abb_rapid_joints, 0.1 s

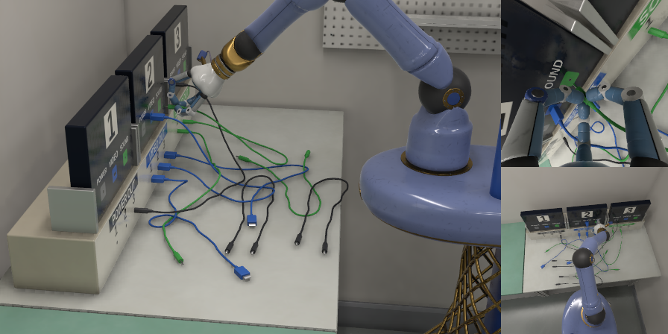R joints -15 39 -40 105 108 30 77, 688 -125 967, 74 -1 -67, -67 0 -74, 7, tips 0 -10 130, 11 5 133, -12 6 132. Torso joints 523. Base. Camera 300 1646 1645, 10 -90 -42, -99 -12 1
MoveAbsJ [-14.9,39.2,-40.3,104.6,108.1,30.3,76.8], vmax, fine, tool0;
g_MoveTo 7.3;
Set_thumb [0.0,-9.8,130.0];
Set_index [11.0,5.0,132.5];
Set_middle [-11.8,5.5,132.2];
Set_torso [522.9];
Set_base [0.0,0.0,0.0];

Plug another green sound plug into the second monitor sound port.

MoveAbsJ [-14.8,39.7,-39.9,102.8,106.7,28.8,79.8], vmax, fine, tool0;
g_MoveTo 0.0;
Set_thumb [0.0,-9.7,131.0];
Set_index [-6.0,1.9,119.5];
Set_middle [5.2,1.5,119.2];
